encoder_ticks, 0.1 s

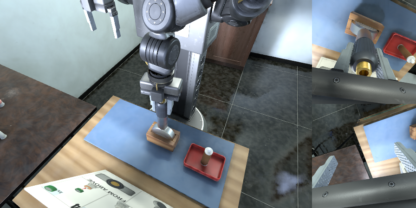R joints 128 20 -84 124 -84 40 -162, 370 -113 356, 0 0 -100, 0 100 0, 110. L joints 128 21 -129 119 -54 21 -164, 465 185 204, 0 0 -100, -24 97 1, 40. Torso joints 690. Camera 761 380 623, -54 -40 -74, -55 83 -4
3505,2275,1090,3460,1097,2502,208,110,3508,2287,579,3397,1439,2286,181,40,690

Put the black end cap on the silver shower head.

3505,2276,1089,3460,1097,2502,208,110,3507,2287,579,3396,1439,2286,181,60,690
